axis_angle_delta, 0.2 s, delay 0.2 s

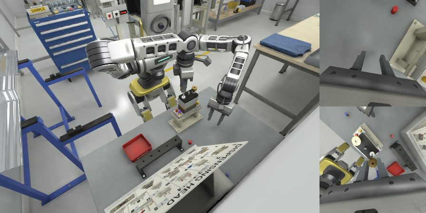R 334 -55 268, 0 0 -100, 86 -51 0, 25. L 464 63 68, 6 -25 -97, -97 -25 0, 42. Base. Camera 722 -428 714, -58 36 -73, 57 82 -5

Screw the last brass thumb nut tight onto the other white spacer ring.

right position: 0.2 0.5 -0.6; gripper: 1.5
left position: 0.0 0.0 0.0; rotation: 0.62 0.73 -0.28 0.1
